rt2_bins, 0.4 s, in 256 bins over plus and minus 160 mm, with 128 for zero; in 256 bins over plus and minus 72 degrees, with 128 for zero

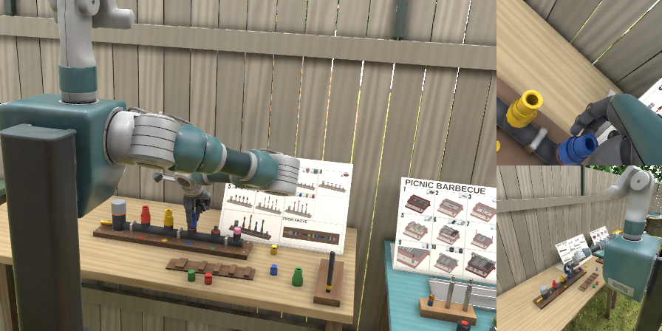R 524 -95 87, 0 -1 -100, 100 9 0, 38, tips 15 20 124, 24 73 125, 7 74 125, -10 40 66, -22 39 59. Base. Camera -869 -568 745, 93 20 -30, 22 -97 5

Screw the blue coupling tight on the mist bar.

0 127 129 128 129 128 189 156 128 128 128 128 128 128 128 128 128 128 128 128 128 128 128 128 128 128
